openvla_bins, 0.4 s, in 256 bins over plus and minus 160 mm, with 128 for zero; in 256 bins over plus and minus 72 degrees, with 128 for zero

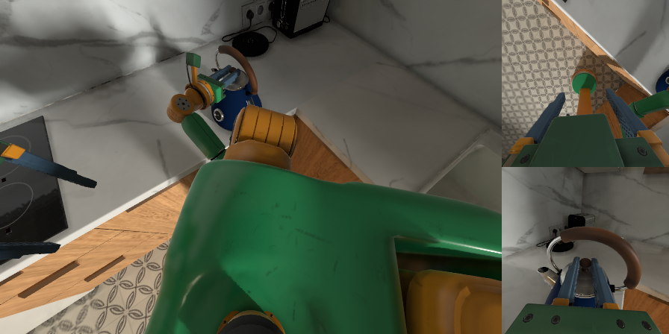R -57 -295 515, 48 -70 53, 87 45 -19, 22. L -261 64 237, 0 40 91, 19 -90 40, 80. Camera 1425, 0 -40 -92

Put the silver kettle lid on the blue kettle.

128 128 128 128 128 128 120 128 128 128 128 128 128 255
